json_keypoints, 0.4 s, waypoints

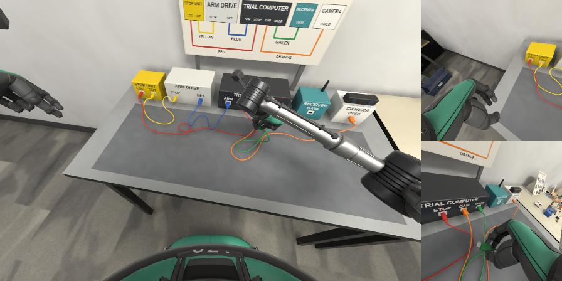R 495 -173 99, 14 7 -99, 39 -92 -1, 9, tips 14 34 124, 24 59 126, 6 57 125, -10 43 56, -22 42 51. L 424 400 239, 3 -32 -95, -69 -69 21, 20, tips 15 -29 124, 24 -64 126, 6 -64 125, -10 -40 66, -21 -39 60. Base. Head 0 49. Camera 114 0 527, 59 0 -80, 0 -100 0
{"right": {"points": [478.4, -181.1, 217.4, 489.6, -159.8, 98.9, 500.8, -186.1, 98.7], "thumb": [13.7, 34.4, 124.0], "index": [23.8, 59.2, 125.8], "middle": [5.5, 56.8, 124.7], "ring": [-10.0, 42.9, 55.8], "little": [-21.9, 41.8, 50.8]}, "left": {"points": [419.5, 439.1, 352.2, 410.0, 386.4, 243.0, 437.5, 413.9, 234.5], "thumb": [14.7, -29.4, 124.4], "index": [23.9, -63.9, 125.6], "middle": [6.0, -64.3, 125.1], "ring": [-9.9, -40.0, 65.9], "little": [-21.5, -39.3, 59.8]}, "base": [0.0, 0.0, 0.000], "head": [-0.001, 0.848]}

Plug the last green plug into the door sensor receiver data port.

{"right": {"points": [482.7, -282.4, 214.9, 500.0, -271.6, 96.2, 500.5, -291.6, 96.2], "thumb": [17.7, 58.7, 114.4], "index": [21.1, 45.0, 120.4], "middle": [5.4, 46.5, 120.1], "ring": [-10.4, 42.4, 55.9], "little": [-21.2, 41.0, 51.5]}, "left": {"points": [419.7, 438.9, 352.2, 409.9, 386.1, 243.1, 437.7, 413.9, 234.5], "thumb": [15.1, -29.1, 124.9], "index": [23.9, -63.9, 125.7], "middle": [6.0, -64.3, 125.5], "ring": [-9.9, -39.9, 65.8], "little": [-21.3, -39.4, 59.9]}, "base": [-0.2, 0.0, 0.000], "head": [-0.002, 0.847]}
